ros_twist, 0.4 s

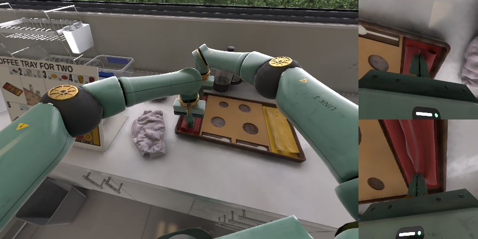R 669 -230 26, 1 -6 -100, 47 88 -4, 2. L 509 -138 27, -1 -11 -99, 47 88 -10, 2. Base. Head -12 48. Camera 172 -17 454, 65 -14 -74, -21 -98 0

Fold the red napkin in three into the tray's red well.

right_twist: {linear: {x: -0.002, y: -0.002, z: -0.016}, angular: {x: 0.11, y: 0.00, z: 0.00}}
right_gripper: {position: 0.001}
left_twist: {linear: {x: -0.001, y: -0.003, z: -0.015}, angular: {x: 0.20, y: -0.06, z: 0.00}}
left_gripper: {position: 0.001}
cmd_vel: {linear: {x: 0.000, y: 0.000}, angular: {z: 0.000}}
head: {pan: 0.00, tilt: 0.00}
